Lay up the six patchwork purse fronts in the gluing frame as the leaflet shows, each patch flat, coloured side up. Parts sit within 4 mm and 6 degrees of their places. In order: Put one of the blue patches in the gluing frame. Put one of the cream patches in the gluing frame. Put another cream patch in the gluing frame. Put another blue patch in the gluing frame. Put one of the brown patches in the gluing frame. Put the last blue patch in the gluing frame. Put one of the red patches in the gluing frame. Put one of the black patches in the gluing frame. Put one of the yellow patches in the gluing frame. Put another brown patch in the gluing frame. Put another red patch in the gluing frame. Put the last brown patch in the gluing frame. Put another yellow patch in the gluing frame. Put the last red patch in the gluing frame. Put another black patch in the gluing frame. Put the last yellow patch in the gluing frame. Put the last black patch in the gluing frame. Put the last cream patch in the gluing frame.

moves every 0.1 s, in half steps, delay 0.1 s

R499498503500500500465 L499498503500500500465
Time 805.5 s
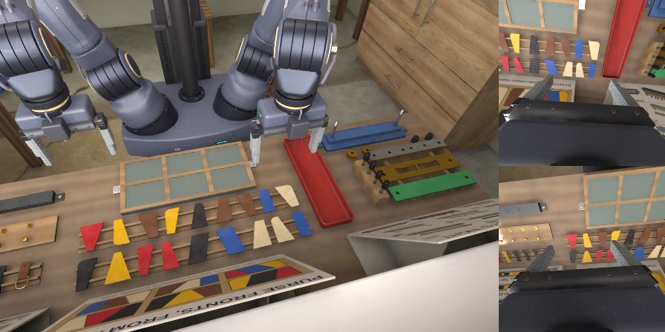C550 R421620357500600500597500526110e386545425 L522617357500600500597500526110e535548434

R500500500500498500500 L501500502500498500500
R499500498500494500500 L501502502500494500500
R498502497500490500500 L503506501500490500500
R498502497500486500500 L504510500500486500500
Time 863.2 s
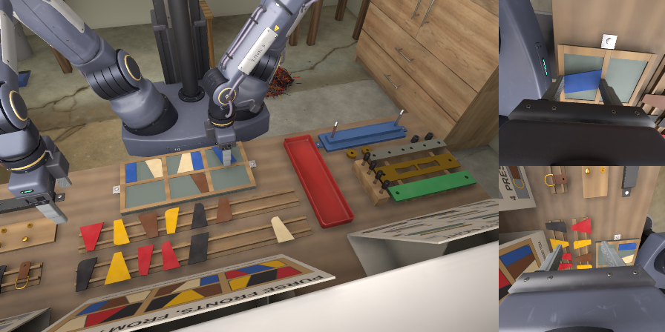C550 R414632337500600500474500597075e389548407 L488668401500600500526500403068e534551426

hold
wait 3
L501500502499500498500
hold
hold
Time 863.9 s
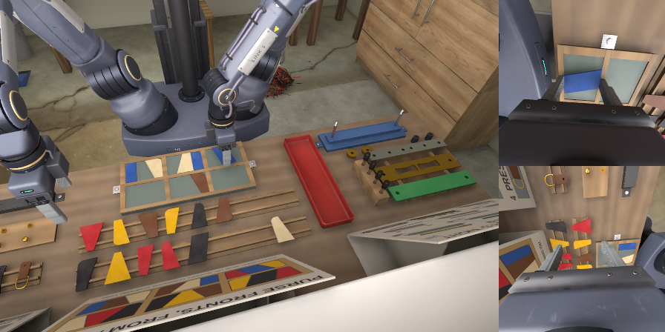C550 R414632337500600500474500597075e389548407 L488668401500600500526500403068e534551425

L500500504
hold
L499500503
hold
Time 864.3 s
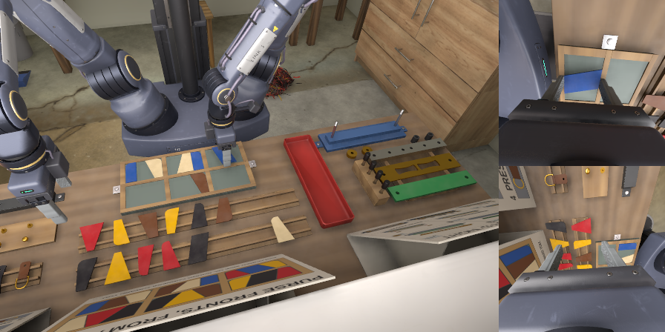C550 R414632337500600500474500597075e389548407 L488668402500600500526500403068e534551425

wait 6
L500500500
L500502500
hold
L500502500498500501500
hold
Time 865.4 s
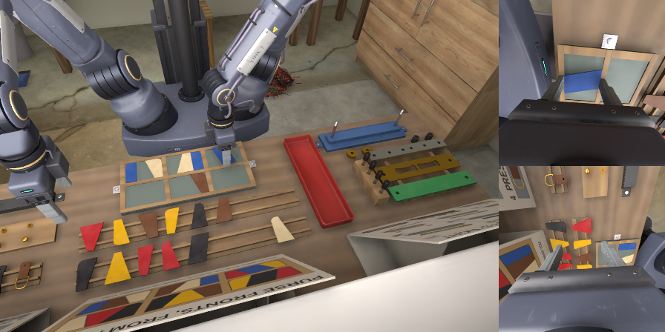C550 R414632337500600500474500597075e389548407 L488669402500600500526500403068e534551425

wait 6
L501500502500500500500
hold
hold
hold
L501500502500500500507
hold
hold
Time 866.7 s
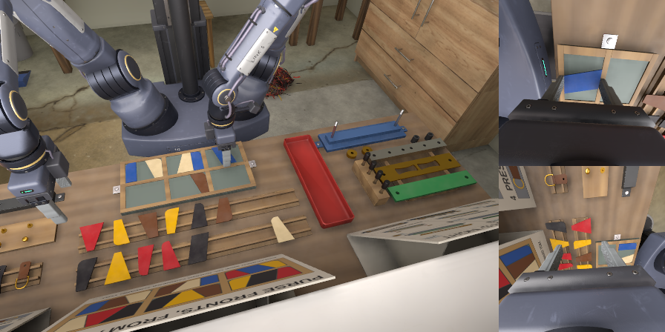C550 R414632337500600500474500597075e389548407 L488669402500600500526500403068e534551425

hold
L500500500
hold
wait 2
R502502503 L499490503
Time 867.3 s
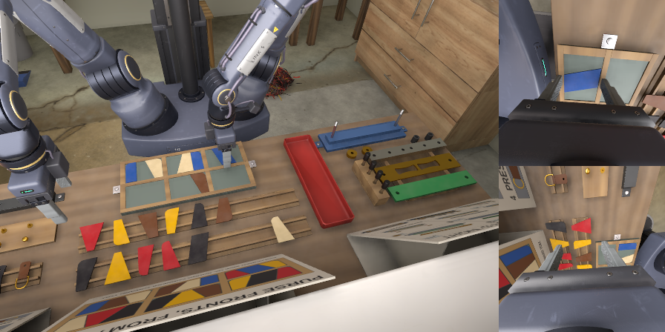C550 R414632337500600500474500597075e389548407 L488669401500600500526500403074e534551425

R500504504 L499480503
R500508504 L501470502
R501510502 L504464502
R500516500 L508458502
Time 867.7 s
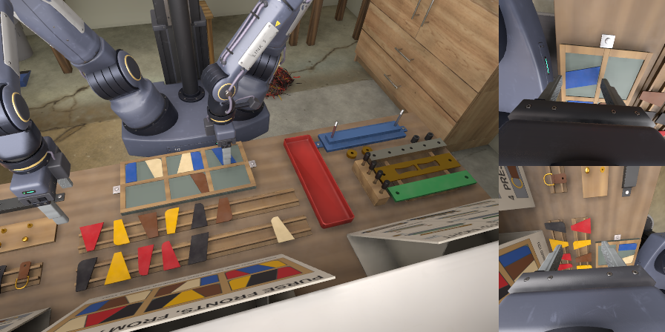C550 R414634337500600500474500597075e389548407 L488664402500600500526500403075e535550428

R500518500 L514458500
R500522500 L524456501
R500524500 L533454503
R498530501 L543452504
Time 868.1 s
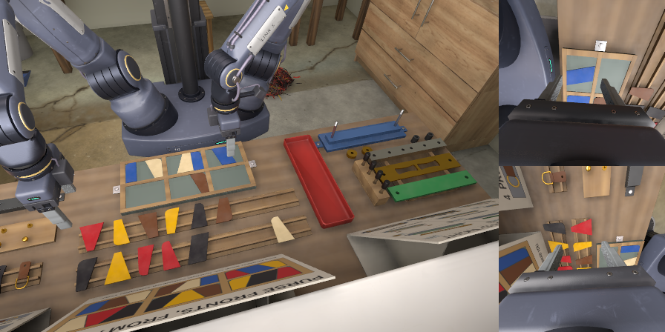C550 R414638337500600500474500597075e390549405 L491655402500600500526500403075e538548438

R498532501 L550454504
R501534502 L560454504
R503534501 L567456505
R503536501 L576454504
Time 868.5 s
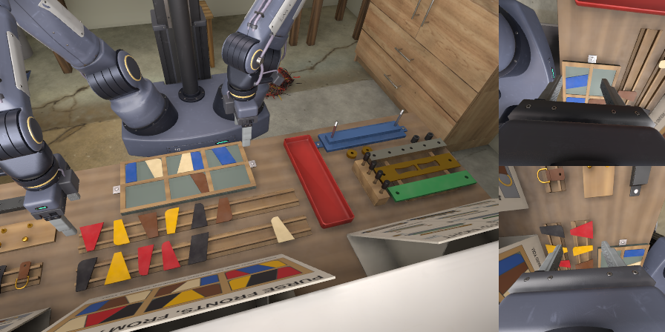C550 R414645337500600501474500597075e390550402 L502646402500600500526500403075e541546454

R500536500498500501500 L582454502
R498534501 L588456503
R498534501 L591456506
R500534500 L593458507
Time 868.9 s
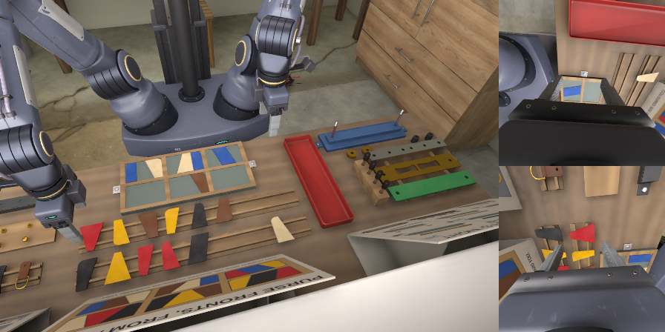C550 R414653337500600500474500597075e390552399 L520637402499600500526500403075e539545470

R501532502 L590460507
R501532502 L590462504
R501528502 L589464505
R499528503 L591462506
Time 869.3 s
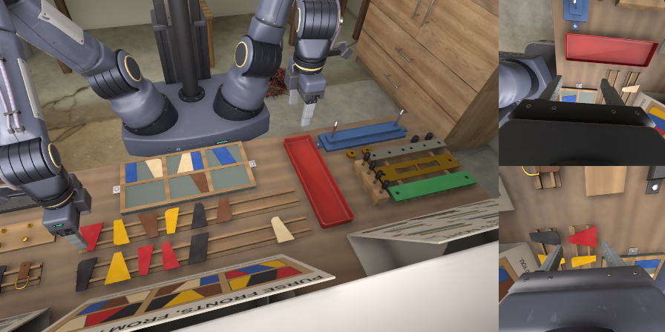C550 R414660336500600500474500597075e391553395 L538628403499600500526500403075e535545477

R499526503 L591462508
R499524503 L585466507
R501522502 L580470506
R499518503 L573472506
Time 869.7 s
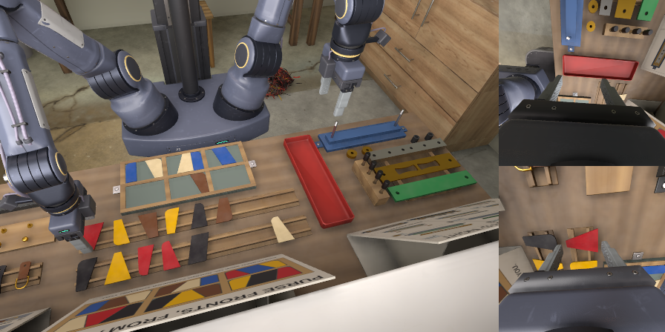C550 R414665337500600500474500597075e391555392 L556621404500600500526500403075e534545477

R498516501 L564474507
R498512501 L554478506
R498510501 L545482504
R498506501 L537486502
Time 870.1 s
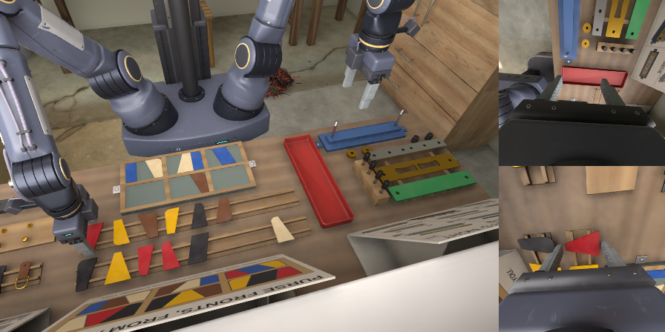C550 R414668337500600500474500597075e391556389 L569616405500600500526500403075e535545475

R498506501 L529490501
L519494500
R499500503 L510496501
L504496502
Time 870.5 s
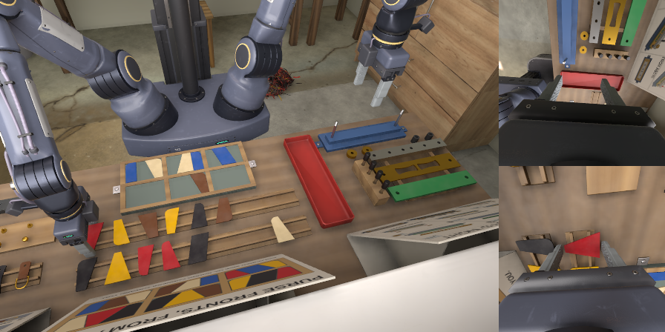C550 R414670337500600500474500597075e391557389 L575615405500600500526500403075e536545472

hold
hold
R498500501500500500490
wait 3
R501498502
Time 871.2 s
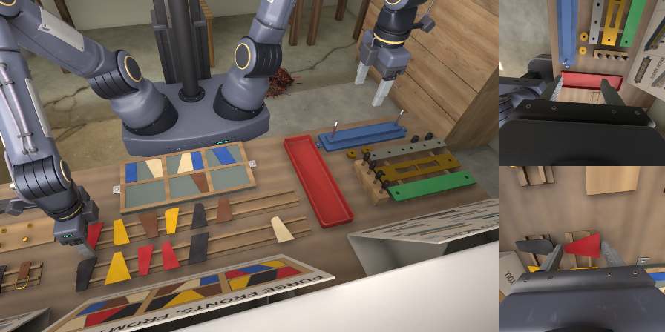C550 R414670337500600500474500597070e391557389 L575614405500600500526500403075e536545472

hold
hold
R498498501499500498497
R498498501499500498497
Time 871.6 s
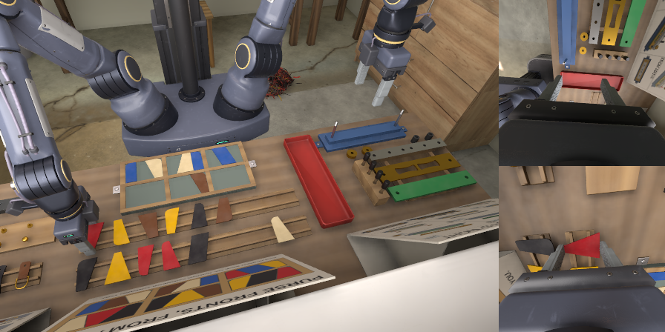C550 R414670337500600500474500597067e392557389 L575614405500600500526500403075e536545472

R499498503500500500497
hold
hold
R498488501
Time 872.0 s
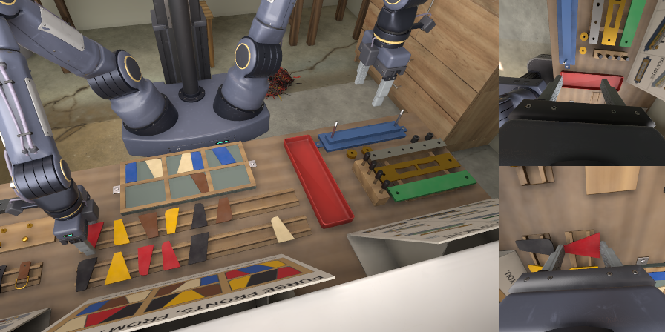C550 R414669337500600500474500597067e391557389 L575614405500600500526500403075e536545472

R501476502
R505468504
R508468509
R516472521
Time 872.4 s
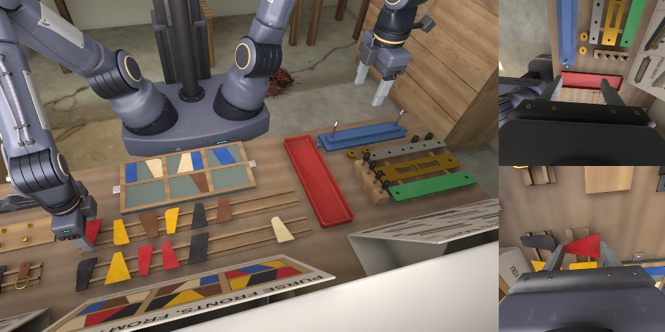C550 R415665337500600500474500597067e391555391 L575614405500600500526500403075e536545472

R528476537
R542486554
R549492566
R555496571
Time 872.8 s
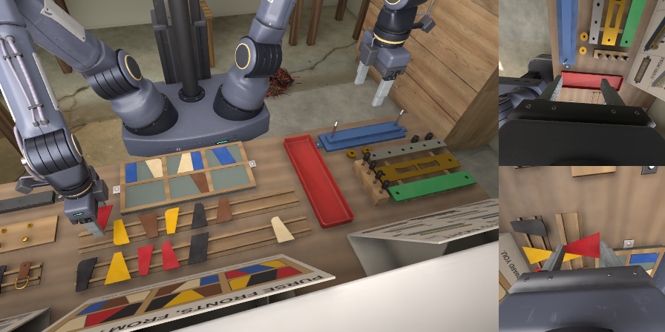C550 R421661345500600500474500597067e392552397 L575614405500600500526500403075e536545472

R556498573
R555502574
R550506568
R543510556
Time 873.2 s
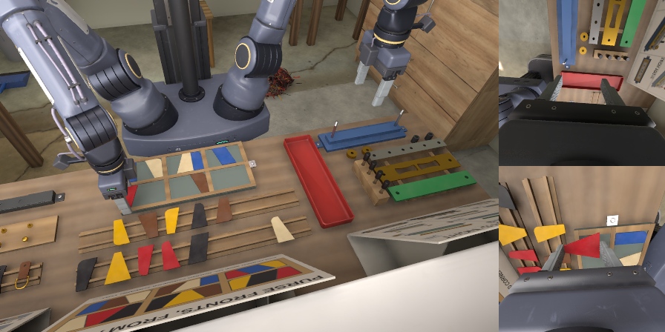C550 R433661360500600499474500597067e394549402 L575614405500600500526500403075e536545472

R531514542
R517516527
R507518515
R500518507
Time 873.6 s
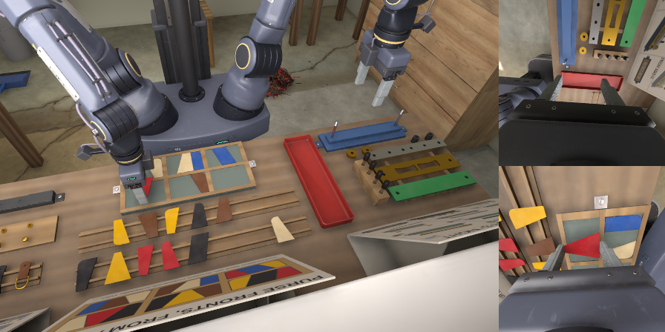C550 R439664368500600500474500597067e397548402 L575614405500600500526500403075e536545472

R498516504
R498512501
R498508501
R498506501
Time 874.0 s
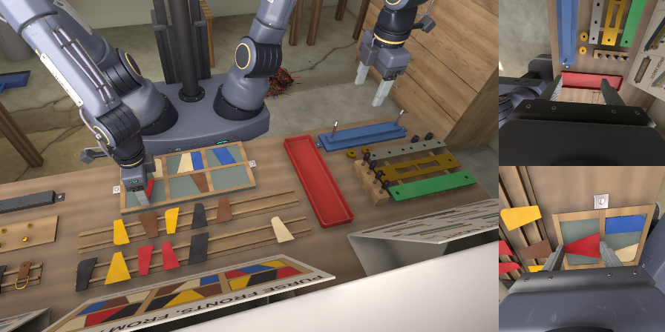C550 R439668368500600500474500597067e398549399 L575614405500600500526500403075e536545472

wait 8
R498498501500500500503
hold
hold
R501500502
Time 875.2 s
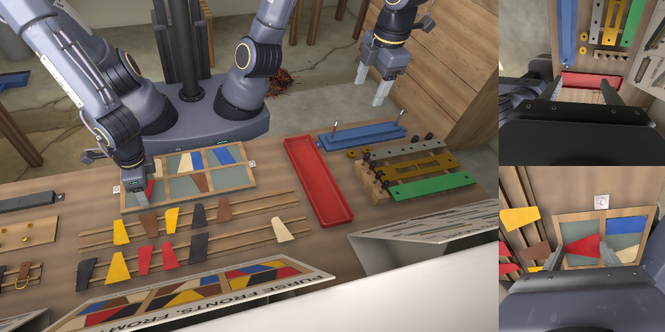C550 R439668368500600500474500597067e398550398 L575614405500600500526500403075e536545472

hold
hold
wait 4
R498490501499500498504
R498480501
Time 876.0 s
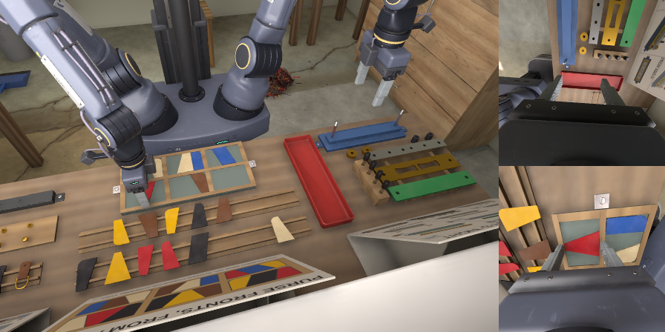C550 R439668368500600500474500597070e399550398 L575614405500600500526500403075e536545472

R497476499
R497476495
R492478484
R487482473
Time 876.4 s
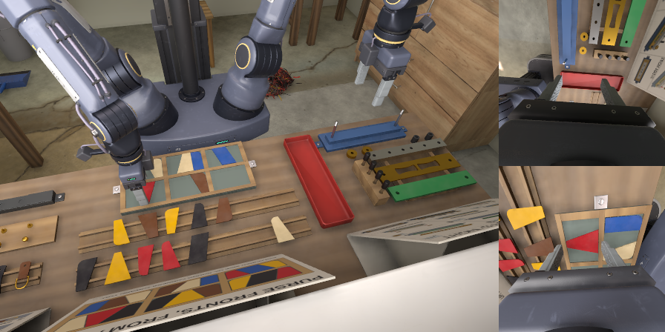C550 R438664367501600499474501597074e396548402 L575614405500600500526500403075e536545472

R483488459
R478494447
R471498433
R468500423
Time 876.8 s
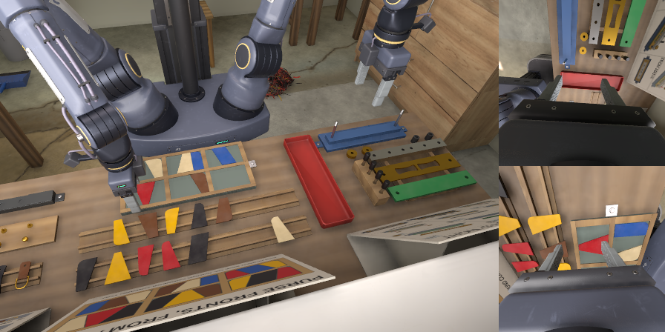C550 R435661359501600500474501597074e395549401 L575614405500600500526500403075e536545472

R465498416
R463498412
R464498414
R464498414
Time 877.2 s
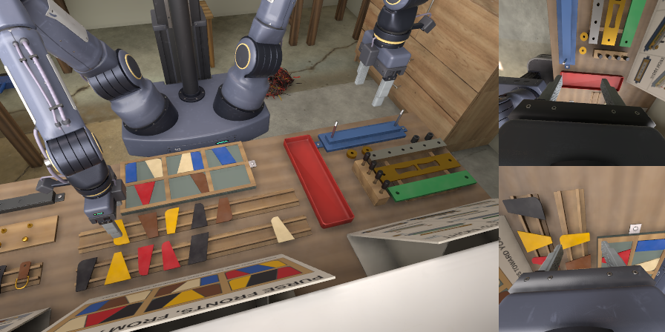C550 R428661342501600500474500597074e395553393 L575614405500600500526500403075e536545472

R468498421
R469498425498500501500
R472502435
R479508445
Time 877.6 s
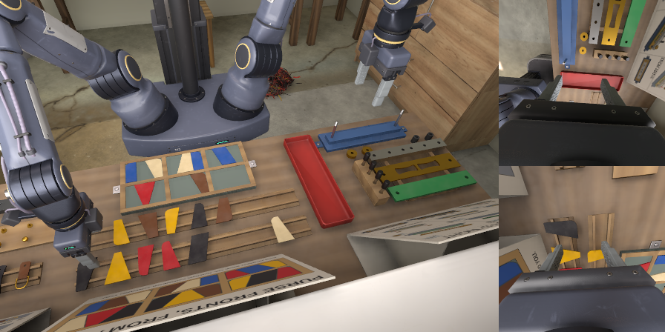C550 R421661325501600500474500597074e394559384 L575614405500600500526500403075e536545472

R484514460
R490516473
R494518487
R497520495
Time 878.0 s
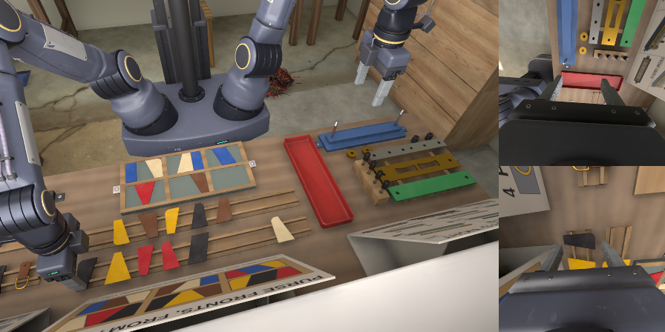C550 R418664316500600500474500597074e395564378 L575614405500600500526500403075e536545472

R499520498
R500516500
R500512500
R499508503
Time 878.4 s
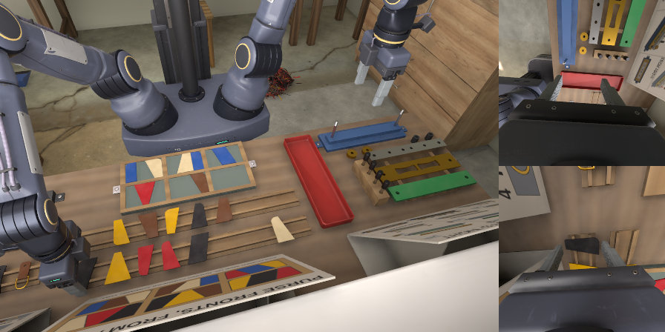C550 R417668315500600500474500597074e395566376 L575614405500600500526500403075e536545472

R499504503
hold
hold
hold
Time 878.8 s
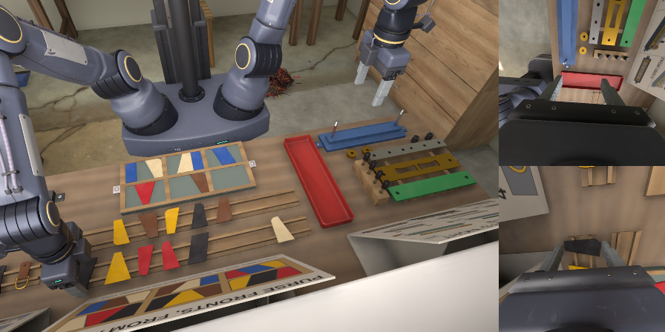C550 R417669315500600500474501597074e395566376 L575614405500600500526500403075e536545472

R498500501500500500490
hold
hold
R501498502
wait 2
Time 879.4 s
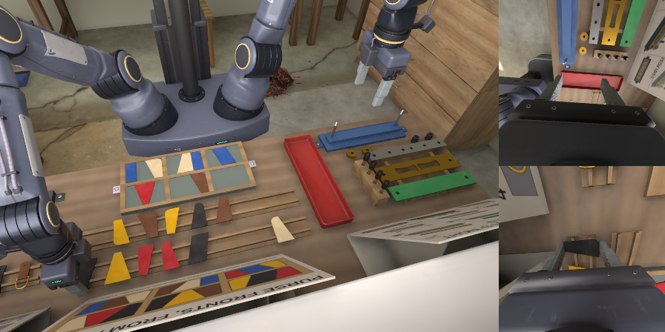C550 R417669315500600500474500597068e395567376 L575614405500600500526500403075e536545472

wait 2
R499488503
R499476503
R500468504
R503466505
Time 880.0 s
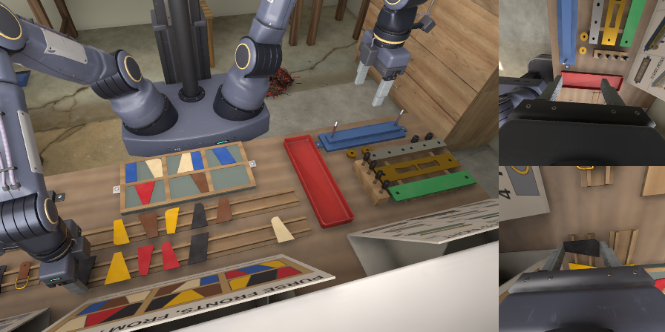C550 R417667315500600500474500597067e395566377 L575614405500600500526500403075e536545472

R508472512
R513478520
R519484533
R527490542
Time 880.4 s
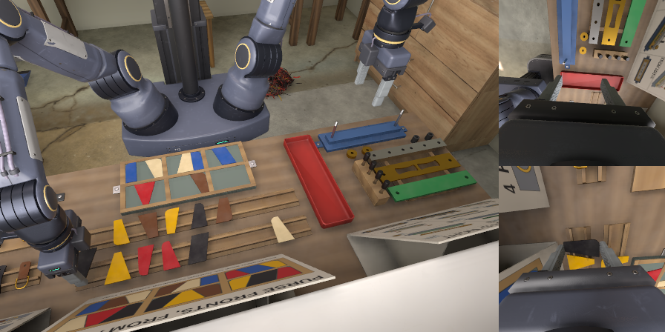C550 R420661318500600499474501597067e395562380 L575614405500600500526500403075e536545472

R532496551
R539500561
R544500569
R549498576
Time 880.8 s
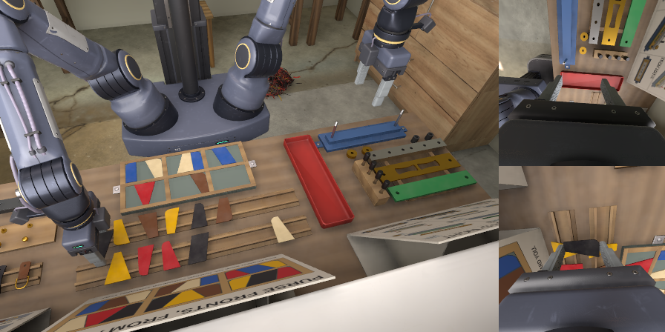C550 R427661329500600499474501597067e396558385 L575614405500600500526500403075e536545472

R551498579
R552498581
R552500578
R553500575502500499500
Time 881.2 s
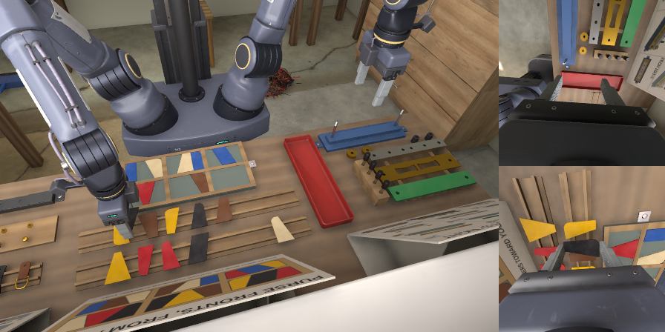C550 R438661345500600499474501597067e398553391 L575614405500600500526500403075e536545472

R551498576
R549498573
R547500570
R540500562
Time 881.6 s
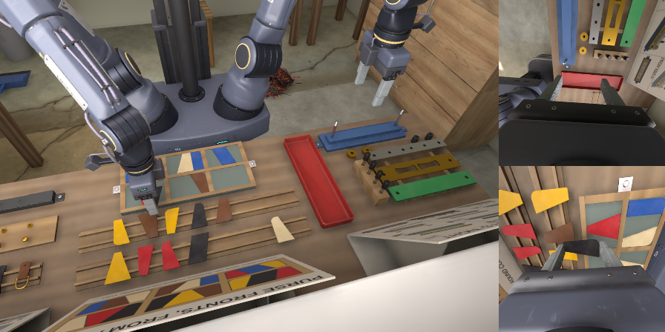C550 R449661360500600500474501597067e402550396 L575614405500600500526500403075e536545472

R533504555
R527506547
R523512535
R517516527
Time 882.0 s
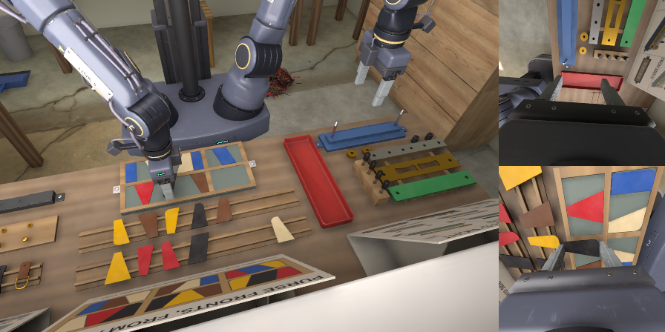C550 R455662370500600500474500597067e405549397 L575614405500600500526500403075e536545472

R510518515
R503516508
R499516503
R499516503
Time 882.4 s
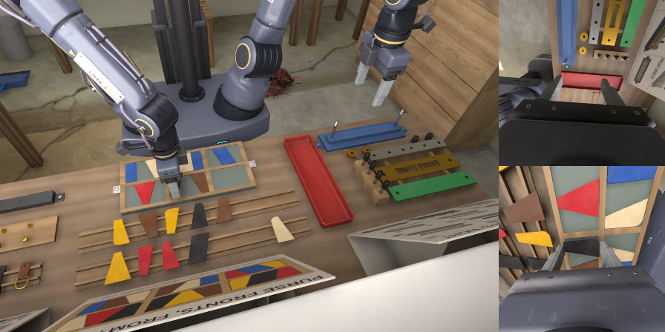C550 R457666373500600500474500597067e408550395 L575614405500600500526500403075e536545472

R499512503
R499508503
hold
R498502501
